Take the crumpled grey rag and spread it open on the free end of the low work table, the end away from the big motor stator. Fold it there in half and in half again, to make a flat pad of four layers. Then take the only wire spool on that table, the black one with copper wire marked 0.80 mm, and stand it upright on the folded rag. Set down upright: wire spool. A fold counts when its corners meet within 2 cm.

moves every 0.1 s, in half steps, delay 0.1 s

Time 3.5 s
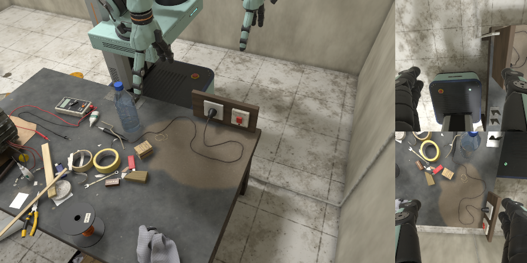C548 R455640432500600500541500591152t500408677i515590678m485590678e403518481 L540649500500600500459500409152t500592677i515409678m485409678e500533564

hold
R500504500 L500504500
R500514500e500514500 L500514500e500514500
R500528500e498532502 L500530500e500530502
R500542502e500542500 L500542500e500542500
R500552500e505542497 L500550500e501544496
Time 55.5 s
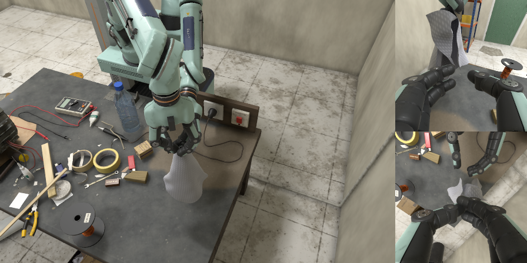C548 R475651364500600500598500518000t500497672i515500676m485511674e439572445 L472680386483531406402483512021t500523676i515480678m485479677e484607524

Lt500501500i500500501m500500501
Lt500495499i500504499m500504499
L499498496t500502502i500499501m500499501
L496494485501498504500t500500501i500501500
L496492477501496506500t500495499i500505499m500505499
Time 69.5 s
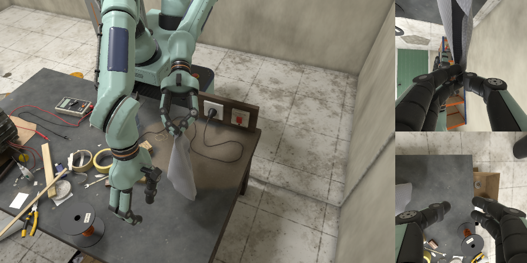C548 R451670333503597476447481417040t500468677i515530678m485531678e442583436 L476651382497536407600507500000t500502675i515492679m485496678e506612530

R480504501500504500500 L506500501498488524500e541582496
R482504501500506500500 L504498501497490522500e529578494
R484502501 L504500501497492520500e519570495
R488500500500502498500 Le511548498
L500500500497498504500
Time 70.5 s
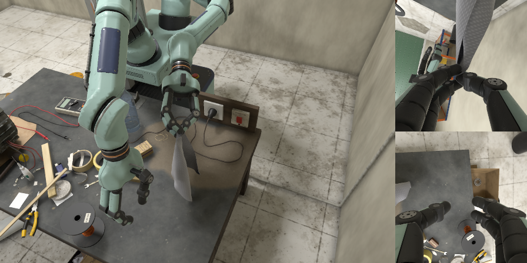C548 R447670333503597476444482419040t500468677i515530678m485531678e440583436 L477651382499534406597525508000t500502675i515492679m485496678e513631529

hold
hold
hold
hold
hold
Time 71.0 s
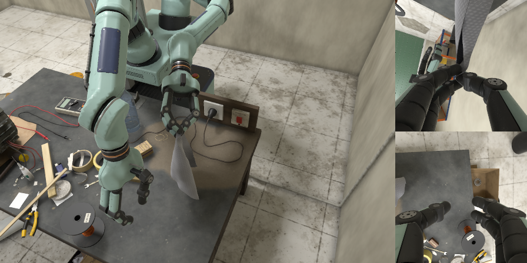C548 R447670333503597476444482419040t500468677i515530678m485531678e440583436 L477651382499534406597525508000t500502675i515493679m485496678e513631529

hold
hold
hold
hold
hold
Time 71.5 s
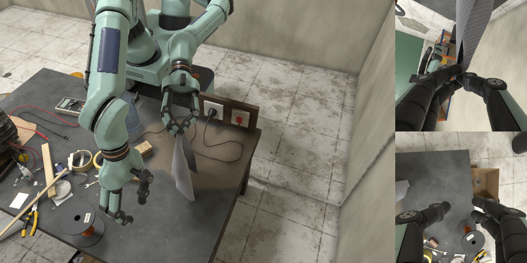C548 R447670333503597476444482419040t500468677i515530678m485531678e440583436 L477651382499534406597525508000t500502675i515493679m485496678e513631529

hold
hold
hold
hold
hold
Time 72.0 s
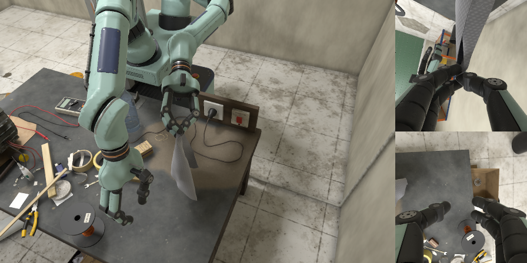C548 R447670333503597476444482419040t500468677i515530678m485531678e440583436 L477651382499534406597525508000t500502675i515493679m485496678e513631529

hold
hold
hold
hold
hold
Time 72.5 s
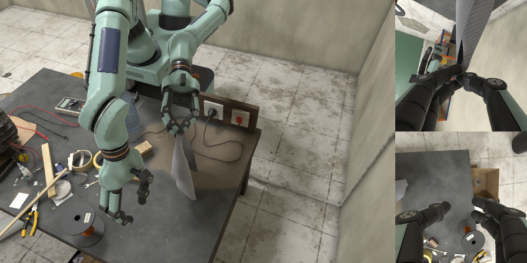C548 R447670333503597476444482419040t500468677i515530678m485531678e440583436 L477651382499534406597525508000t500502675i515493679m485496678e513631529

hold
hold
hold
hold
hold
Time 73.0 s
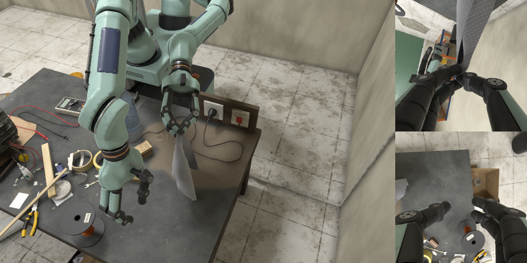C548 R447670333503597476444482419040t500468677i515530678m485531678e440583436 L477651382499534406597525508000t500502675i515493679m485496678e513631529

hold
hold
hold
hold
hold
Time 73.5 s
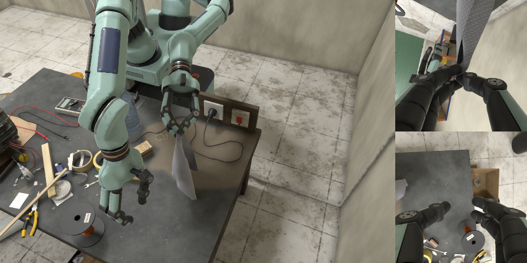C548 R447670333503597476444482419040t500468677i515530678m485531678e440583436 L477651382499534406597525508000t500502675i515493679m485496678e513631529

hold
R502502498 L518508499503500496500e504510501
R505502497 L538518500507500491500e506518499
R505502495 L553526498508500487500e508512501
R505502495 L555526499508500487500e508504503
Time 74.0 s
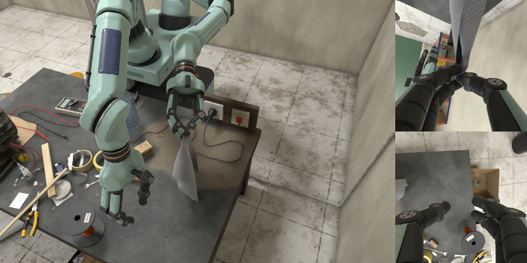C548 R448671332503597476444482419040t500468677i515530678m485531678e440584435 L483655382501538407598519509000t500502675i515493678m485495678e514633529

R505504495 L557530497510500485500
R505504495 L549534498511502481500
R503502494 L515538494510508477500
R505502495 L483538493506512473500
R505504495500500502500 L459538493507514471500
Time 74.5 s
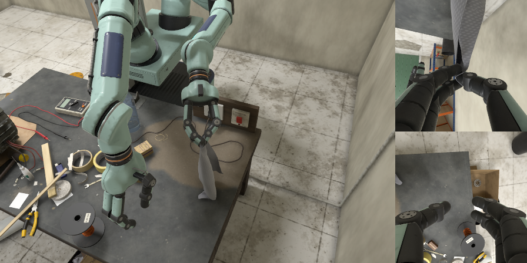C548 R449672331503597476444482419040t500468677i515530678m485531678e441586434 L491664380504544411600499504000t500502675i515493678m485495678e512634528

R505504495 L448534494504516472500
R505502495 L444534493504516474500
R505502495 L448536494504516472500
R505504495 L448536496504518472500
R505504495 L450540498504518474500
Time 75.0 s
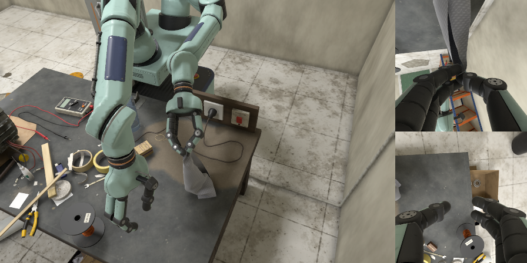C548 R450673329502597476444481419040t500468677i515530678m485531678e442588433 L476674379502547412596474489000t500501675i515493678m485495678e504635524

R505502495 L452544498502518474500
R505502495 L454544499502518474500
R505502495 L454542499502518474500
R507504495 L454544499502518474500
R507502493 L456544499502518472500
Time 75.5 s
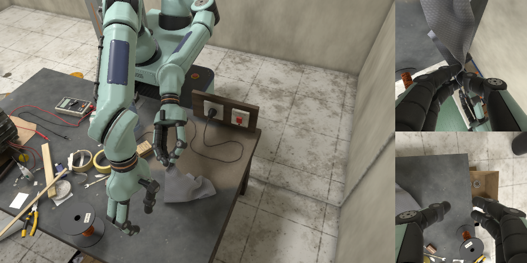C548 R451674328502597476444481419040t500468677i515530678m485531678e443590431 L463686378499549413584452472000t500501675i515493678m485495678e496638521

R505502493 L462546498502518472500
R503504494 L470550499504518474500
R505506495498502500500 L476548500502516476500
R507502495 L467542503500518476500
R505502495500500500500 L471544502500518474500
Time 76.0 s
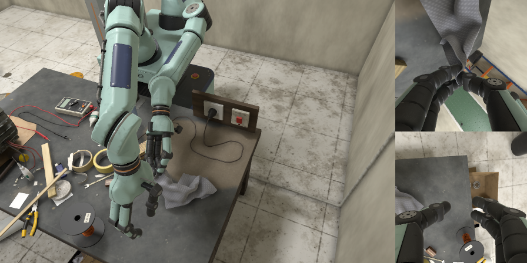C548 R453675326502597475443481420040t500468677i515530678m485531678e444592430 L454698378496551414563435458000t500501675i515494678m485493679e488642519

R505502495 L471550504500518474500
R503502494 L469546503500518476500
R505502495 L477542502501516478500
L481532503501514482500
R502500498 L489516502502508490500
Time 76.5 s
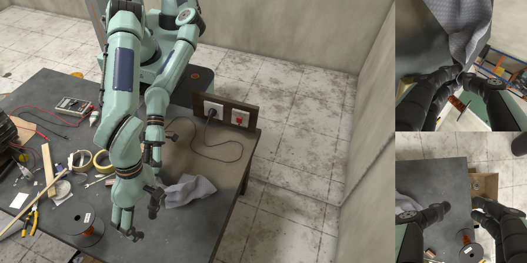C548 R454676325502597476444481420040t500468677i515530678m485531678e444595429 L447710379494553415541424450000t500500675i515494678m485493679e482647517

Lt500475484
hold
hold
L500500500
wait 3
R510510514502502500500t500497500i500503500m500503500
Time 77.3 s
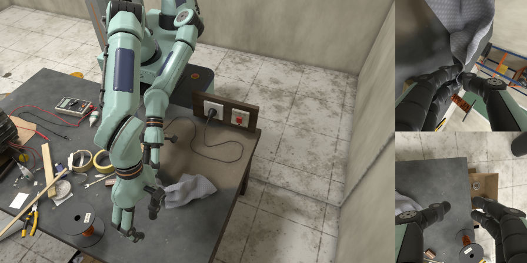C548 R454676324502597476444481420040t500468677i515530678m485531678e444595429 L447711379494553416539424449000t500500675i515494678m485493679e481647517

R522520526504506499500t500493500i500507500m500506500
R535528538504508499500t500490500i500510500m500509500
R541534547506510499500
R545538552509512497500
R545540552509512497500
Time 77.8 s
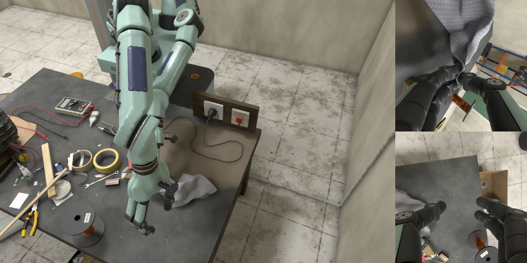C548 R463684335502598481437486424059t500458677i515540678m485540678e450591433 L447711379494553416539424449000t500500675i515494678m485493679e481647517

R543540551506510499500
R543536549506510499500
R536530540507508497500e528500513
R526522528506506499500
R514512516
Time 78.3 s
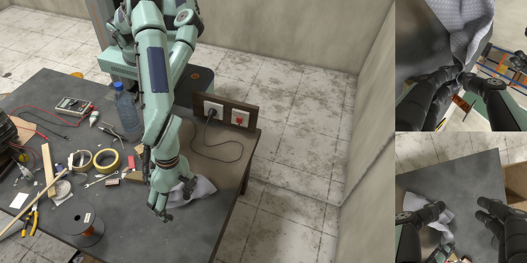C548 R473693346502599486431491428060t500458677i515540678m485540678e457590437 L447711379494553416539424449000t500500675i515494678m485493679e481647517

hold
hold
hold
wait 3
R497504506500512498500t500504500i500496500m500497500 L501498504
R494508513502526498500t500507500i500493500m500493500 L503496509
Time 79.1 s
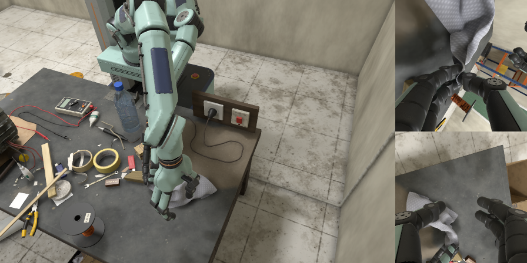C548 R473693347502599486430492429060t500458677i515540678m485540678e458590438 L447711379494553416539424449000t500500675i515494678m485493679e481647517

R491512519506540499500t500510500i500490500m500490500 L502496511
R490516523509550497500t500504499i500497499m500497499 L502498511
R488520524509554497500t500514497i500489498m500490498 L502498511
R486520526508558499500t500502500i500498500m500498500 L502496511
R485518528508558499500t500504499i500497500m500497500 L500496510
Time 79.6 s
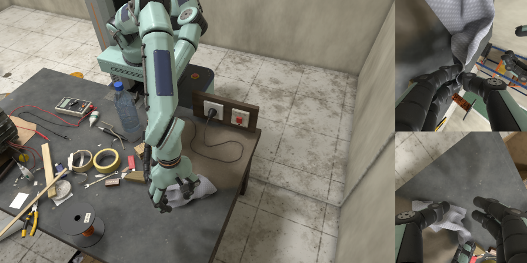C548 R471697353499600492407497464037t500471675i515530677m485530677e462592439 L447710382494553416539423449000t500500675i515494678m485493679e486645518

R486518526508558499500t500512497i500490498m500490498 L502498511
R486520526509554497500t500498501i500500501m500500501 L502498511
R486526526506548499500i500502501 L500498510
R484534526504532499500 L500496510
R484544526502514500500 L502496511
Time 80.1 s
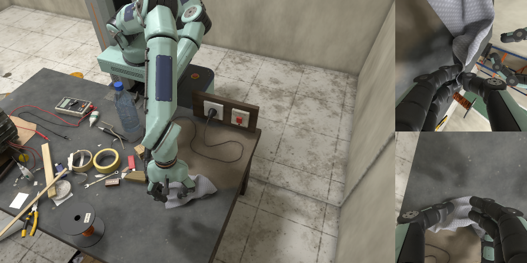C548 R467703360499600499401499513034t500471676i515528678m485528678e465594440 L447710385494553416539423449000t500500675i515494678m485493679e489644519

R482544522500504500500 L502496511
R487536516 L500496510
R491520509500500500500 L501498506
R497508504
hold
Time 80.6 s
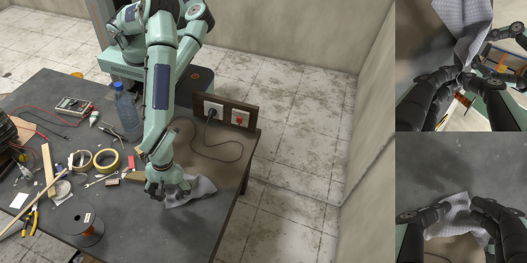C548 R463713364499600500401499516038t500469677i515529678m485529678e466595439 L448709387494553416539423449000t500500675i515494678m485493679e492643520

hold
hold
R504512499
R507524495
R507532495
R505530497500498500500
